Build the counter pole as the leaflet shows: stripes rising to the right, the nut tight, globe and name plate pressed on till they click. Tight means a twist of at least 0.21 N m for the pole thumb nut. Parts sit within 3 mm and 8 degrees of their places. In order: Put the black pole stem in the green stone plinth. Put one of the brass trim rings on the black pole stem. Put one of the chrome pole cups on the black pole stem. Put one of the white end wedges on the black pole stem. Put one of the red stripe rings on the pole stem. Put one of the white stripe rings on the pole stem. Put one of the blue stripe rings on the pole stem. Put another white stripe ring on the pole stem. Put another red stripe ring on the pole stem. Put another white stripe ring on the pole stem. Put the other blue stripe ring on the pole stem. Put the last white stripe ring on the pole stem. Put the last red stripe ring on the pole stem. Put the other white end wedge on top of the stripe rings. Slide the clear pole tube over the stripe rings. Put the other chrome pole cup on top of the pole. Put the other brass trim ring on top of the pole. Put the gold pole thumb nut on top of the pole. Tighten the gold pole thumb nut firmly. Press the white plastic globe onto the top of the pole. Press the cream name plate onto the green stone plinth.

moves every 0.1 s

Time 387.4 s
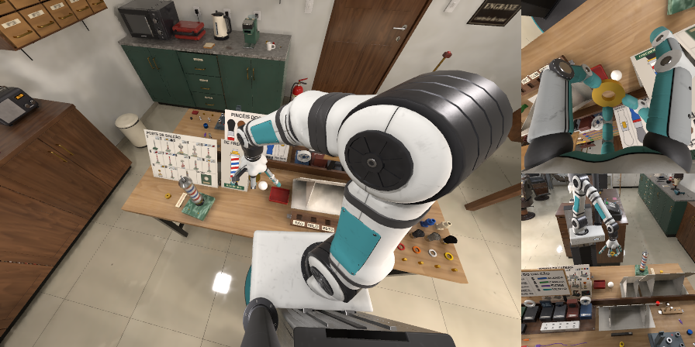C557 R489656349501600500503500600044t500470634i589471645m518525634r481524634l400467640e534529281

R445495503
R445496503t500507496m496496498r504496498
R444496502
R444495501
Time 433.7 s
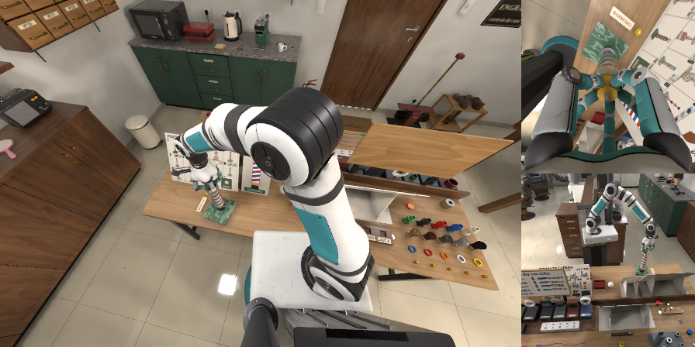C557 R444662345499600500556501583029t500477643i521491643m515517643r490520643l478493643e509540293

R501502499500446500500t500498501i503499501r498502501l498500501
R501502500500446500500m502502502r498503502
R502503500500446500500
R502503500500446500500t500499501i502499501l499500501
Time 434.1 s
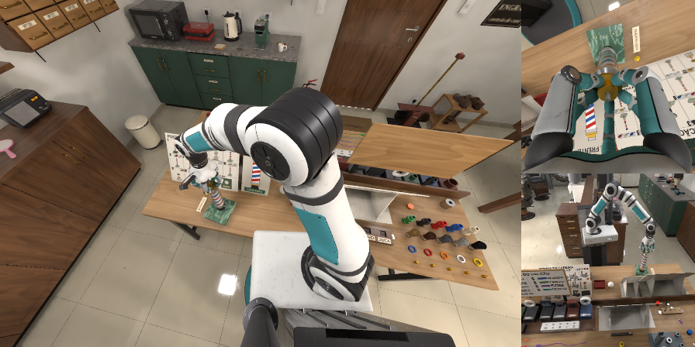C557 R444662345500600499482500598032t500476643i523490643m515519644r488521643l477493643e509540293

R501503500500446500500i501499501m502502501
R501503499500446500500t500499501m502502501l499500501
R501503499500446500500i500499501r500503502
R501503500500445500500t500499501m501501501l499500501
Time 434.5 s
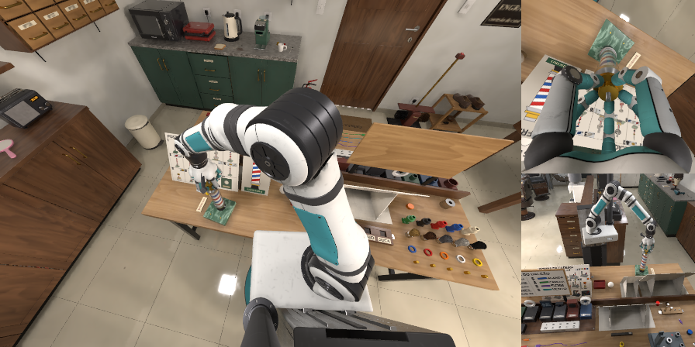C557 R443662345500600500418500557032t500476644i523490644m515520644r488521644l477493644e509540293

R501503500500445500500
R501503499500446500500
R501504499500446500500t500499501r499503501l499500501
R502504499500446500500m501500501
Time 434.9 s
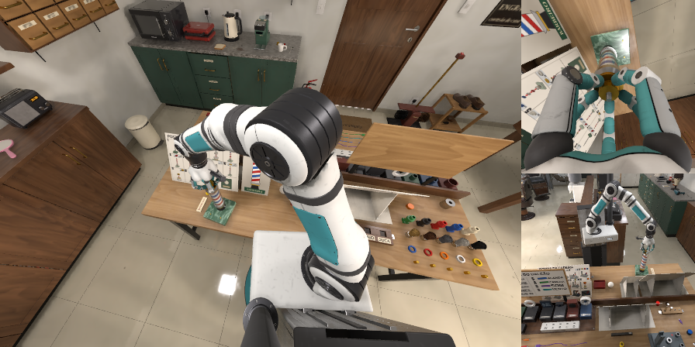C557 R443662345500600500402500483033t500476644i523491644m515520644r488521644l477493644e509541293

R502504499500446500500i501499501
R501504500500446500500r499503502l498500501
R501503500500446500500m502501501r499501501
R502503500500446500500t500499500i502499501l497499501
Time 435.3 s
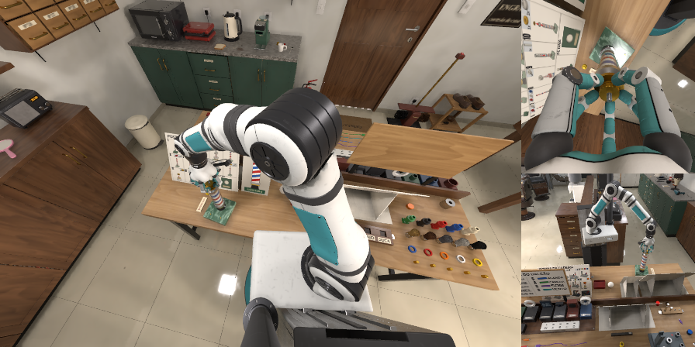C557 R443662345500600500442500418035t500475645i523491644m515520644r487524646l477492644e509541293

R502503499500446500500i503499502m502502502r499499500l496499502
R502503499500446500500t500499500
R502504500501446500500i503499502m503501502r499499500
R501504500501446500500t500498501i503500501r499500500
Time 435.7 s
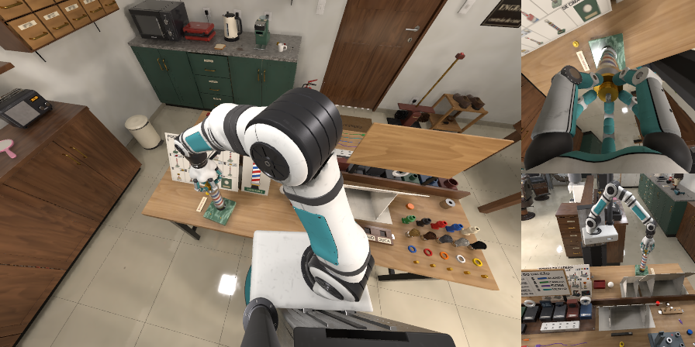C557 R444662345500600500516500401036t500474645i525491645m515521645r485523646l474491646e509541293

R501504500500453500500m503502501r499500500
R501503500500464500500t500497502i502500501m503504502r498500501l499500501
R501501500500478501500i502500501m501502501r498501501l499500501
Rt500503499i495503498m496495498r503495498l506502498
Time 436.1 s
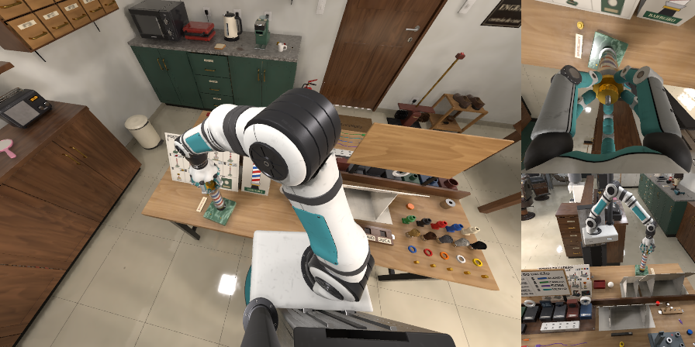C557 R444663345500600500557500418043t500471647i528491646m518524647r483524646l472491647e509541293

Rt500505498i493503497m494493497r504494497l508503497
R501500499t500507497i491503496m494492496r505492496l509503496
Rl509503496
Rt500505498i493502498m495494497r504495498l508502497
hold
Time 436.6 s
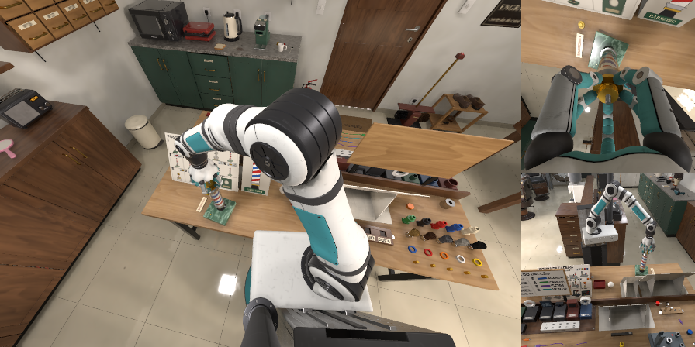C557 R444662345500600500557500418036t500475645i524492645m516521645r484521645l475492645e509540293

Rt500502499i495502498m495495498r504495498l506502498
R501504500t500502499i493503497m495494497r505494497l507503497
Rt500504499i492503497m494493497r505493497l509503497
Ri491503496m494491496r506492496l510504496
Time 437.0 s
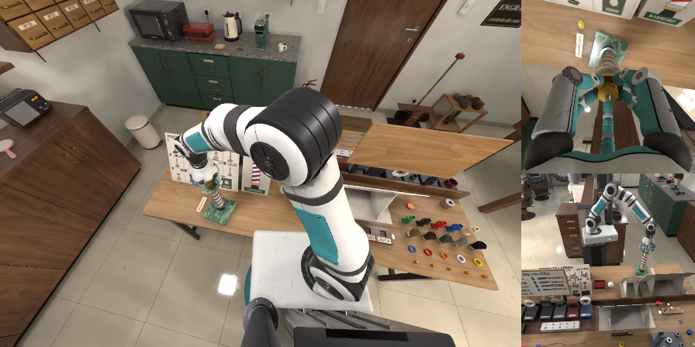C557 R443662345500600500557500418034t500476644i524492645m515521645r485520645l475492645e509541293

Rt500505498i490504495m493490495r507492495l511504495
Rt500506497i488504494m492489494r508490494l513504494
R502504500t500507497i487505494m494492496r509489494l513504494
Ri489504495m494493497r506492496l509503496
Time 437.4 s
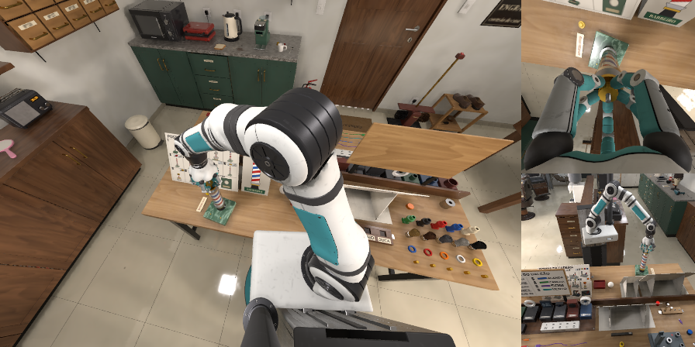C557 R443662345500600500557500418022t500480643i517494642m512514642r488515642l482495642e509541293

Rt500505498m494493496r506493496l509503496
Rt500504498i491503496m492492495r507491495l511503495
Rt500505498i490504495m491491494r508490494l513503494
R501503500500503500500t500506497i489504494m490490493r509489493l514503493
R501503500500513500500
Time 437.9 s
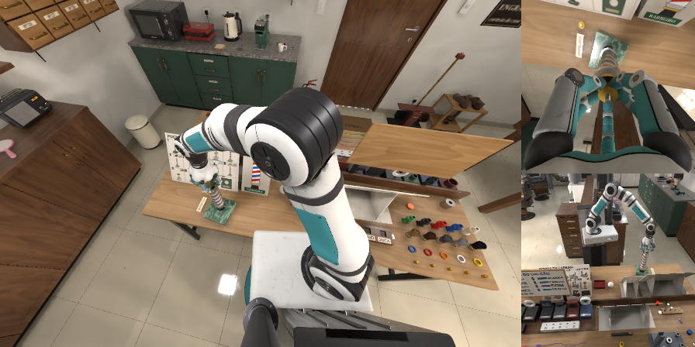C557 R443662345500600500556500417023t500480643i517494643m513514643r488516643l481495643e509540293

R501504500500526499500t500506497i489504494m490491493r508489493l514502493
R501504500500540499500i490505494m490492493l513502493
R501504500500549500500m490492494r507489494l513502494
R501503500500552500500t500505498r507490494
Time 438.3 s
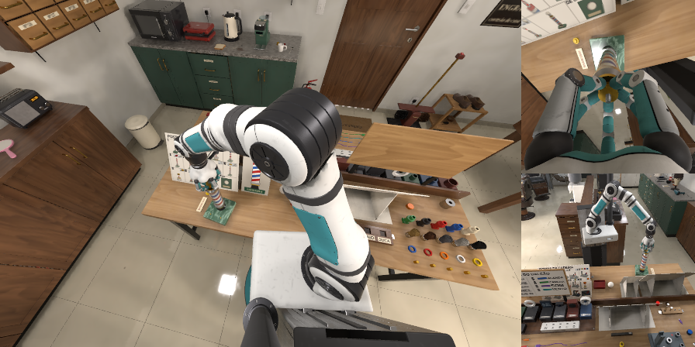C557 R443662345500600500506500400022t500481643i517494643m514514643r489516643l481496643e509540293

R501504500500553500500m489493494l512501494
R501503500500554500500t500504499r506491495
R501504500500554500500i490505495m489494495l512501495
R501504501500553500500
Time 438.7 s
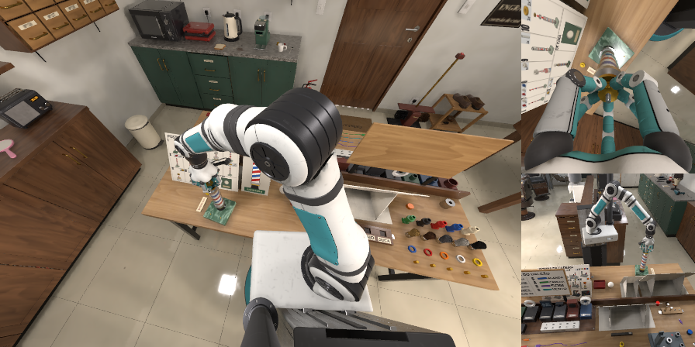C557 R443662345500600500434500425021t500482643i517494642m513513643r489515643l482495643e509540293

R501504500500553500500m489494495l511501495
R501504500499553500500i491503495m492493495r506492495l510503495
R501504501499553500500t500505498i490503495m492492495r507491495l511503495
R501504501500553500500
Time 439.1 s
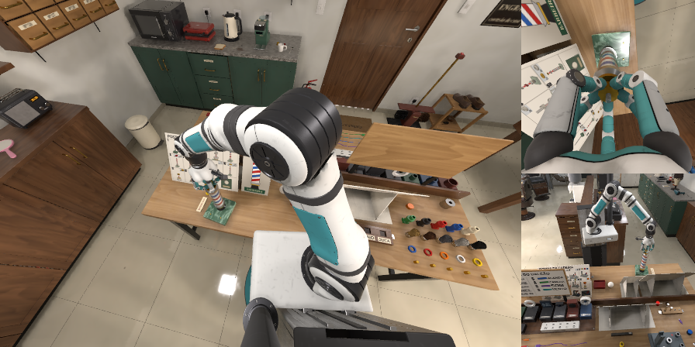C557 R443662345500600500400500492020t500482643i517494643m513513643r490515643l483496643e509541293

R501504501500553500500m490493495
R501504500500553500500i490505494r505491495l511501495
R501504501500554500500
R502504501500554500500t500506497i489505494m490493494r506491494l511501494
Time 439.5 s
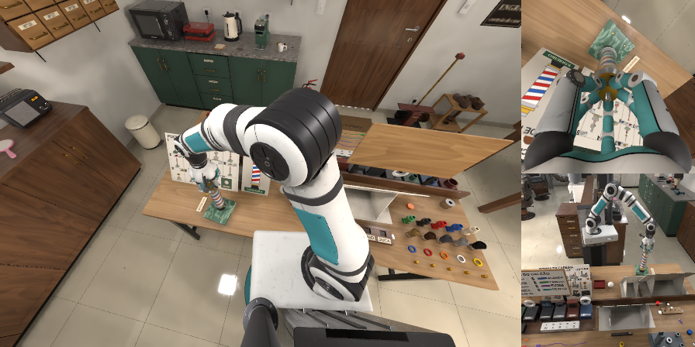C557 R443662345500600500424500564020t500481643i517493643m513512643r490514643l482496643e509541293

R502505501500553500500t500507497l512502494
R502505501500553500500
R502505501500553501500
R502504501500553501500r506491495
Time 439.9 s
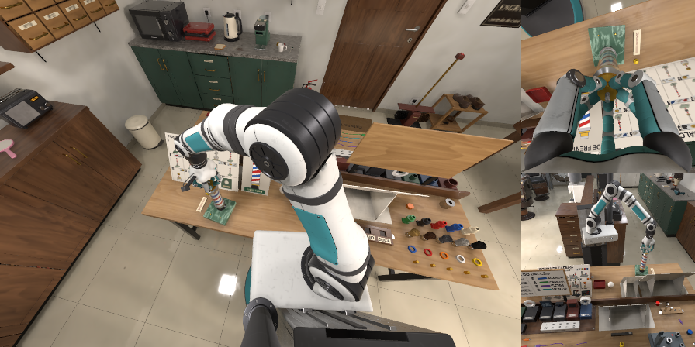C557 R443662345500600500491500600020t500482643i516493643m513512642r490514643l482497643e509541293

R502505500500553500500m490493495
R502505500500553500500
R502505500501553500500
R502505500501553500500i490505495
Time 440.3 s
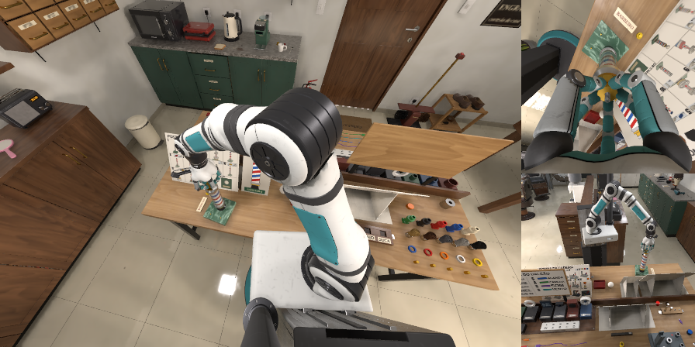C557 R443662345500600500564500577019t500482644i516493643m512512643r490514643l482497643e509540293

R502505500501553500500
R502505500500553501500m491492494r507490494
R502505500500553501500l513501494
R502505500500551500500
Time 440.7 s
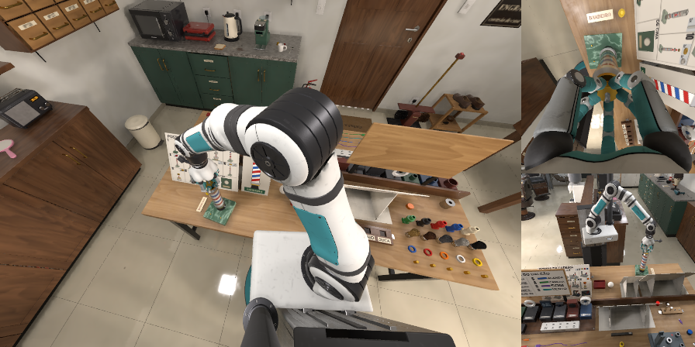C557 R443662345499600500599501510019t500482643i516493643m513512643r490515643l482497643e509540293

R501505500500543499500
R501505500500533499500t500507497m490493494
R501505500500519500500
hold
